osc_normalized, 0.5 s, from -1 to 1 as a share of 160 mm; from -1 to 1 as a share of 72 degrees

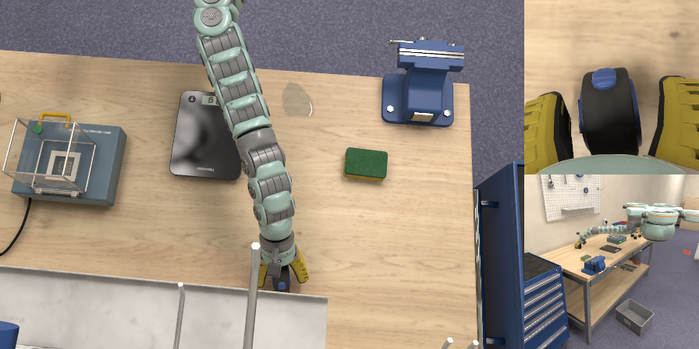R 776 -316 943, 53 -35 -77, -55 -83 0, 64. Camera 846 -388 1994, -25 17 -95, 64 77 -3

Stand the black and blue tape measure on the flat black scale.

[0.004, 0.004, -0.005, 0.000, 0.000, 0.000, 0.45]
